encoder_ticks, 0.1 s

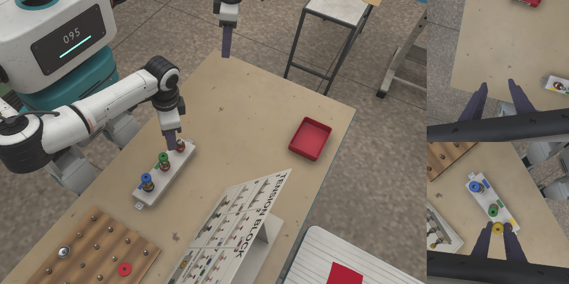R joints 101 9 -97 93 -79 84 -149, 415 22 131, 0 0 -100, -77 64 0, 27. L joints 122 73 -103 115 106 -102 71, 374 351 220, 0 0 -100, 49 -87 0, 50. Torso joints 382. Base. Camera 801 -361 915, -30 48 -83, 82 58 3
3199,2155,943,3102,1146,3005,358,27,3435,2882,874,3352,3250,888,2855,50,382,0,0,2048

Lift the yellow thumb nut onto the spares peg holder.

3202,2194,935,3119,1150,3007,431,15,3434,2883,873,3353,3249,888,2856,50,382,0,0,2048
